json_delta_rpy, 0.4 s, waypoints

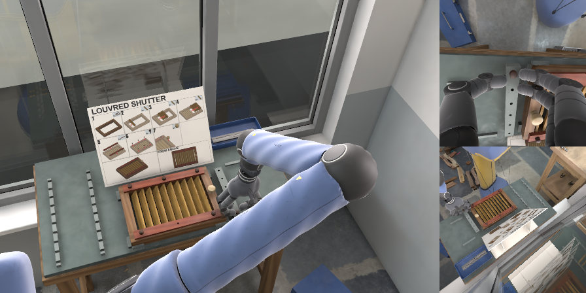R 303 -748 50, 5 13 -99, 33 93 14, 19, tips 0 -22 158, 15 20 160, -15 19 160. Base. Camera -363 -110 1386, 52 -43 -74, -61 -79 3

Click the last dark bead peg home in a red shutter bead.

{"arm": {"position": {"x": -0.1, "y": -0.2, "z": -2.0}, "rotation": {"roll": -0.1, "pitch": 0.0, "yaw": 0.2}, "grip": 0.05, "thumb": {"thumb_x": 0.0, "thumb_y": 5.6, "thumb_z": 0.2}, "index": {"index_x": 0.0, "index_y": -7.9, "index_z": 0.1}, "middle": {"middle_x": 0.0, "middle_y": -7.9, "middle_z": 0.1}}}
